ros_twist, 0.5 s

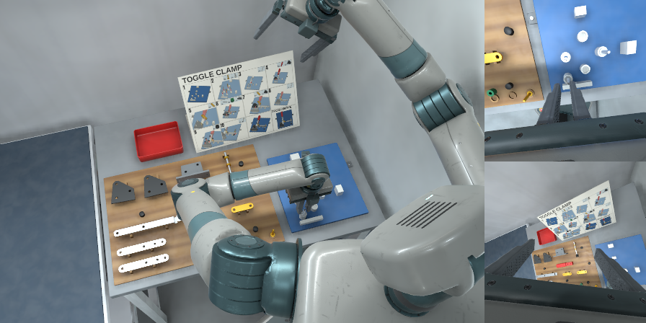R 683 221 557, 23 43 -87, -2 -89 -45, 128. L 449 96 87, 0 0 -100, 38 -92 0, 19. Camera -100 211 1292, 50 8 -86, 13 -99 -1

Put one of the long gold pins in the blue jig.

right_twist: {linear: {x: -0.001, y: 0.001, z: 0.000}, angular: {x: 0.00, y: 0.00, z: 0.00}}
right_gripper: {position: 0.128}
left_twist: {linear: {x: -0.120, y: 0.143, z: -0.019}, angular: {x: 0.01, y: 0.00, z: 0.00}}
left_gripper: {position: 0.026}
